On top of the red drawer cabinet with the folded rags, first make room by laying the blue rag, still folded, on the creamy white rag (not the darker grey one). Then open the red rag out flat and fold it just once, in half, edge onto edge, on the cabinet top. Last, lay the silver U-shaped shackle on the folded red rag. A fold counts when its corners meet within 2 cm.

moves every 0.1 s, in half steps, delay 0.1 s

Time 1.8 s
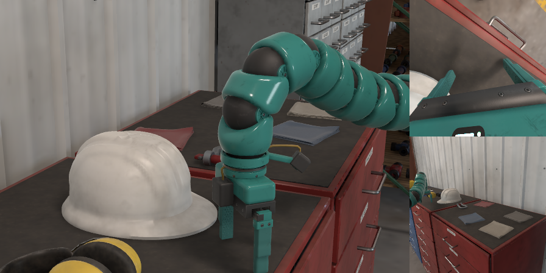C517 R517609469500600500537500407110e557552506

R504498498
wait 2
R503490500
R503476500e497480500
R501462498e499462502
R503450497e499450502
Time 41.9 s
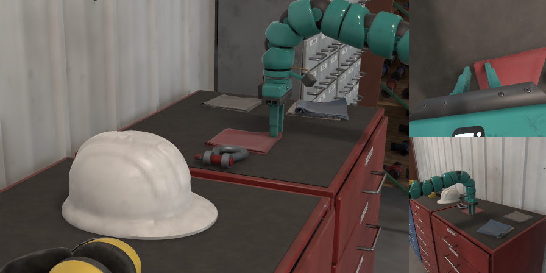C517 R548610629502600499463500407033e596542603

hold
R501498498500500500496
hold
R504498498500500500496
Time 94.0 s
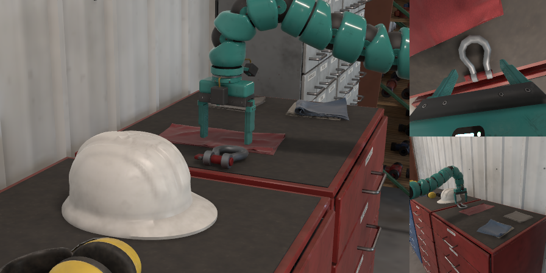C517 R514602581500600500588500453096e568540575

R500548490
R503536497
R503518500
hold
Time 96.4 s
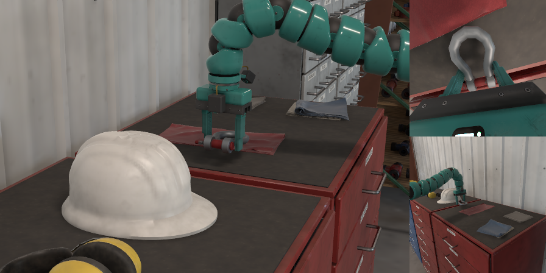C517 R514599584500600500587500451063e568538577

R517494596500516500500
R519496598500516500500
R519494595502516501500
R518494589504516501500
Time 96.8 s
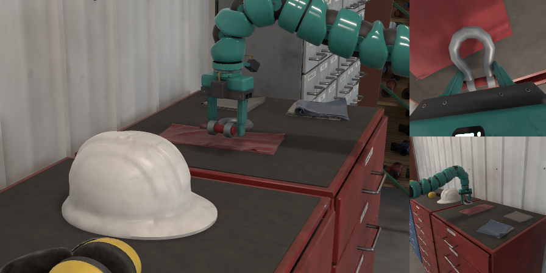C517 R516600602501600499582499443063e570537588

R516492575504514501500
R513492557502510501500
R508492532
hold
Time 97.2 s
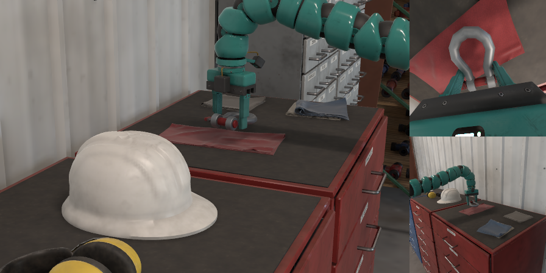C517 R519600616500600500577500436063e570534594

R504490498
hold
hold
R504510501
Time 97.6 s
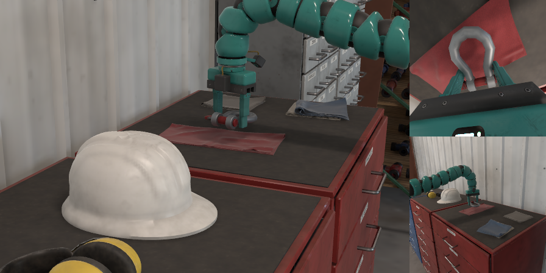C517 R519600617500600500577500436063e570534593

R503526500e492508501
R504532498501502498500
R507526498
R507522498
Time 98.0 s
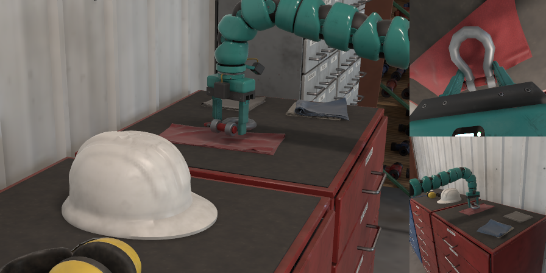C517 R518606617500600500576500435063e569537593

R507516498
R505506497
hold
hold
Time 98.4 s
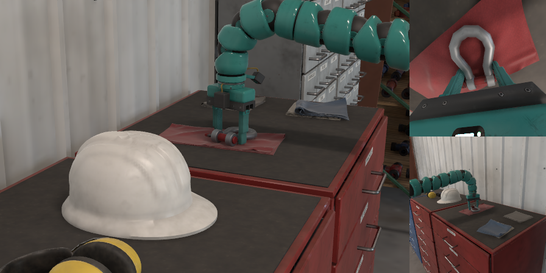C517 R519610617500600501576500435063e569538593

R504500498
hold
R504504498500498500520
hold
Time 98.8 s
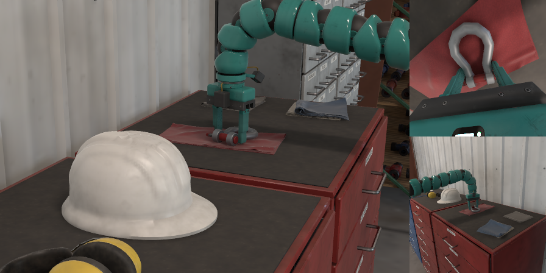C517 R519610617500600501576500435063e569538593

R504504498500500500500
R504504498
hold
hold
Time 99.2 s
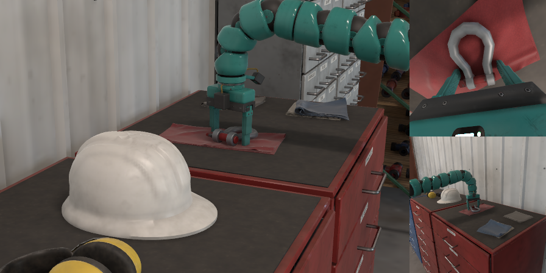C517 R519611617501600501576500435083e569539593

R504482498
R504460498
R498432493500498503509
R490408484502496504500
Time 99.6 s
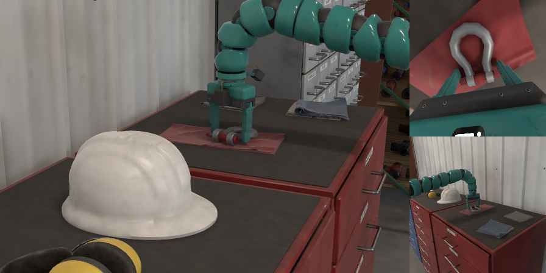C517 R519605617500600501576500436083e569535593

R479396472503494505521
R469394465505492507500
R468404466507492508524
R477424471505494507500
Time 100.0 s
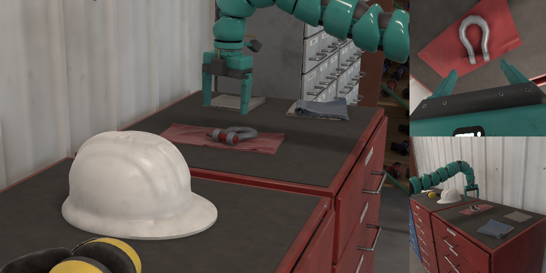C517 R513585612495600504579506439110e567524588

R487452482502496504500
R495476491
hold
hold
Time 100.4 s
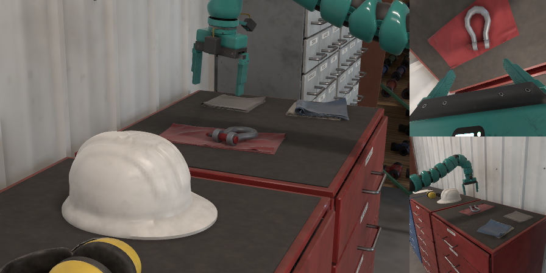C517 R510576609493600505580509441110e566520586

hold
hold
hold
hold
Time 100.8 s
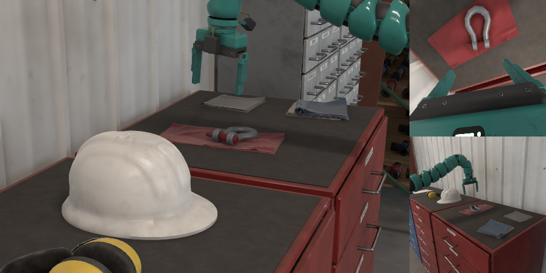C517 R510576609493600505580509441110e566520586

hold
hold
R504498498
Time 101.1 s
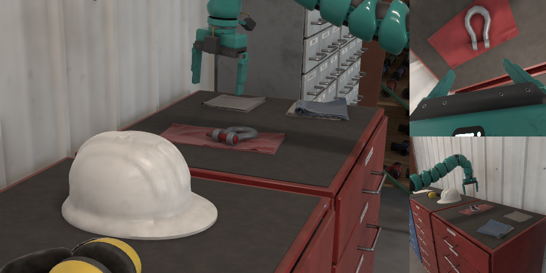C517 R510576609493600505580509441110e566520586

done
